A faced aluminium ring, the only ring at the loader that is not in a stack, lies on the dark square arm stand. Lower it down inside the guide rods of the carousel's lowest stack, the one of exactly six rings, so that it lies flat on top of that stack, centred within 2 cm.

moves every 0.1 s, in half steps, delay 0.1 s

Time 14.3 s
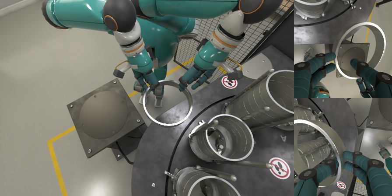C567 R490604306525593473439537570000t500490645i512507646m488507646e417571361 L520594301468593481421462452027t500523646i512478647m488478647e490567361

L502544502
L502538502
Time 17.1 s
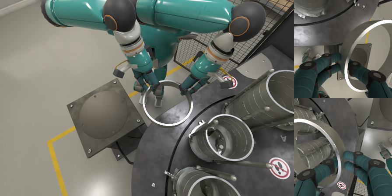C567 R490603305525593472439538570006t500487645i512509646m488510646e416570362 L520604301467592480421461452002t500508645i512489646m488490646e486571361

Rt500492500i500510500m500510500
Ri500508501
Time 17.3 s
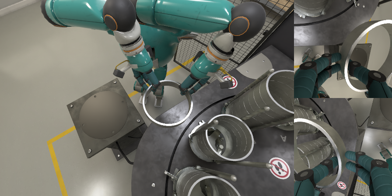C567 R491603305525593472439538570014t500483645i512514646m488514646e416570362 L520604301467592480421461452002t500508645i512489646m488490646e486571361

Rm500504501
hold
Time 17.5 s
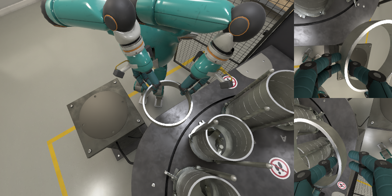C567 R491603305525593472439538570023t500479645i512519646m488519646e416570362 L520604301467592480421461452002t500508645i512489646m488490646e486571361

R498488502
R498466502
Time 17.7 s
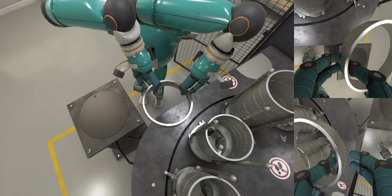C567 R490603305525593472439538570024t500479645i512520647m488520647e416570362 L520604301467592480421461452002t500508645i512489646m488490646e486571361

R489448507
R473442516
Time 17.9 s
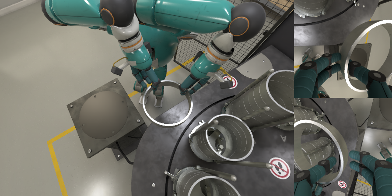C567 R490599305525593472439538570024t500479645i512520647m488520647e417569363 L520604301467592480421461452002t500508645i512490646m488490646e486571361

R448452526 L502488502500498500500
R427476534 L504468500500494500500
